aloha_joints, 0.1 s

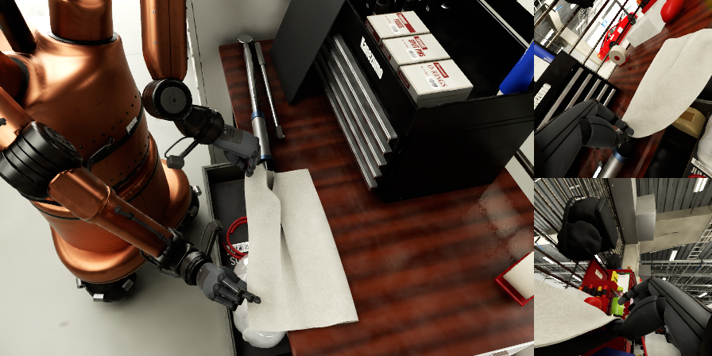R joints 13 94 3 61 -12 -86 15, 705 -157 731, 96 19 -22, 29 -49 82, 16, tips 13 19 104, 13 59 105, 5 36 62, -8 34 55. L joints -15 58 10 97 78 -57 -54, 568 27 792, 13 9 -99, -88 -46 -15, 0, tips 6 -39 103, 15 -40 104, 5 -38 53, -8 -37 47. Torso joints 19. Camera 854 -364 1417, -32 51 -80, 84 54 1
[-0.268, 1.015, 0.168, 1.699, 1.357, -0.988, -0.937, 0.00, 0.006, -0.039, 0.103, 0.015, -0.040, 0.104, 0.005, -0.038, 0.053, -0.008, -0.037, 0.047, 0.223, 1.647, 0.044, 1.066, -0.207, -1.499, 0.257, 0.20, 0.013, 0.019, 0.104, 0.013, 0.059, 0.105, 0.005, 0.036, 0.062, -0.008, 0.034, 0.055, 0.019]

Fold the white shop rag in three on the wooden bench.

[-0.269, 1.015, 0.168, 1.698, 1.357, -0.988, -0.937, 0.00, 0.014, -0.050, 0.100, 0.017, -0.030, 0.100, 0.005, -0.038, 0.053, -0.008, -0.037, 0.047, 0.213, 1.637, -0.003, 1.071, -0.242, -1.513, 0.224, 0.16, 0.013, 0.022, 0.105, 0.013, 0.058, 0.105, 0.005, 0.037, 0.063, -0.008, 0.034, 0.056, 0.019]
